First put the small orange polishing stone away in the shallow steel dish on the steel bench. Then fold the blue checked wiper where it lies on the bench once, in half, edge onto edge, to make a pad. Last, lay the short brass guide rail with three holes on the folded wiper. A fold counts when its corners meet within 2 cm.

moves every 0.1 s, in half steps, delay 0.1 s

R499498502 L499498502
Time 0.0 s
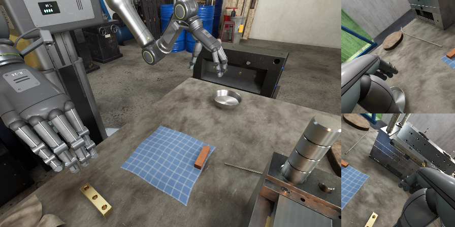C537 R450563315500600500582500443114t518487647i525624648m505625649r485625645l467623622e367566339 L540573428500600500418500557114t518513647i525376648m505375649r485375645l467377622e479574494

Lm500502500
Li498500500m500523498r500513501l500503501
Li495500500m500552482r500549492l502526508
Li494500499m502565454r502570465l507563495
Li495500499m503547449r503560437l509572462
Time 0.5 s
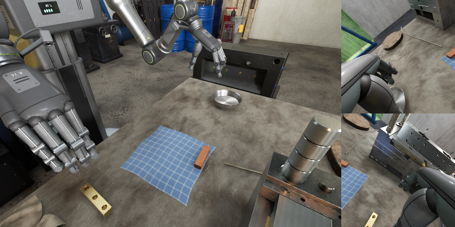C537 R450563315500600500582500443114t518487647i525624648m505625649r485625645l467623622e366566339 L540573428500600500418500557093t518513647i521376648m505428630r485424635l469407630e479574494

Lm502520463r503529444l505546445
Lm501505485r501506469l502514455
Lm500502492l500498483
Lm500500494r500500498l501500498
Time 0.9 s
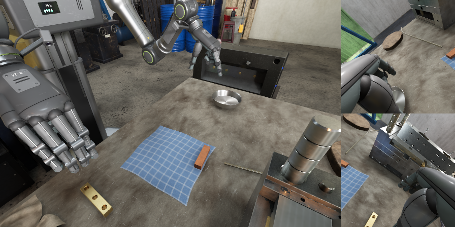C537 R450563315500600500582500443114t518487647i525624648m505625649r485625645l467623622e367566339 L540573428500600500418500557083t518513647i518376647m507449592r488453580l474454574e479574494

Ll501500498
hold
hold
Ri499500500m500490500r500497500 Ll500500498
Ri496500500m500464493r500471500l501488505
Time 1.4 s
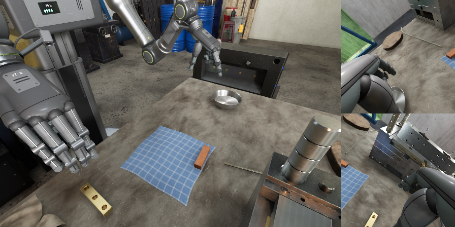C537 R450563315500600500582500443114t518487647i525624648m505623649r485624645l467623622e367566339 L540573428500600500418500557083t518513647i518376647m507448588r488453579l475454572e479574494

Ri494500500m501438468r501436480l505453505
Ri494500499m502441450r503431450l508427480
Rm503466449r503455436l507439449
Rm502489470r502485456l503470449
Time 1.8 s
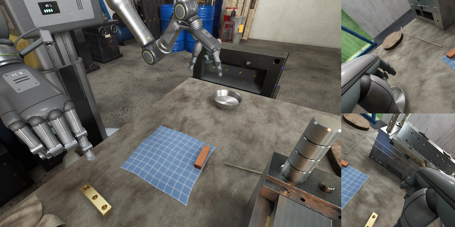C537 R450563315500600500582500442082t518487647i518620649m507554601r488549598l474549605e367566339 L540573428500600500418500557083t518513647i518376647m507448588r488453579l474454571e479574494

Ri500504499l501496470
Rm500499497r500501496l500503491
Rr500500498l500501496
Rm500500499r500500498l500501497
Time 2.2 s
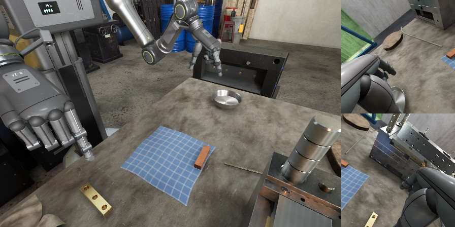C537 R450563315500600500582500443082t518487647i518623648m507552589r488548579l474546573e367566339 L540573428500600500418500557083t518513647i518376647m507448588r488453579l474454571e479574494

Rr500500499l501500498
Rl501500498
hold
R499498504500498500500t500503501i500498501 L497500501t500498501i500504502
R502502508500494500500 L497502493497500501500t500496501i500503501
R503508514500488500500t500504501i500498501 L497508483t500498501i500506502
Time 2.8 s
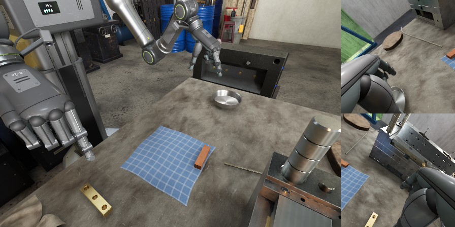C537 R450563316500600500583500444080t518489648i518621649m507552589r488548579l475546571e367566340 L540573427500600500418500557080t518511647i518379649m507448588r488453579l474454571e479574493

R506518523501478498500i500497501 L496514466495498504500t500496501
R510524533501470498500t500510503i500488503m500500498r500500498l500500498 L493520452494498506500t500496500i500505500
R512530539501464498500t500502500i500499500m500500499r500501500l501500500 L491524441491498506500t500496500
R513532542501460498500t500504499i500498499m500500501r500500501 L490528436491498506500t500496500i500503500
